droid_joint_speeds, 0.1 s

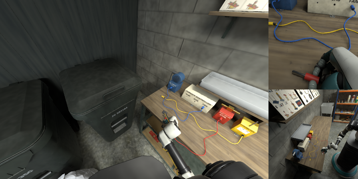R joints -18 16 110 -25 -61 106, 379 -382 -3, 51 10 -85, 20 -98 0, 2, tips 18 34 105, 18 58 108, 6 43 67, -10 40 59, -21 39 54. Torso joints 330. Base. Camera 94 -27 676, 70 -20 -68, -27 -96 1

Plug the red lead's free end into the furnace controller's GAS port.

[0.00, 0.00, 0.01, 0.00, -0.01, -0.01, 1.00, 0.000, 0.000, 0.000, 0.000, 0.000, 0.000, 0.000, 0.000, 0.000, 0.000, 0.000, 0.000, 0.000, 0.010, -0.010, 0.000, 0.000, 0.000, 0.00]
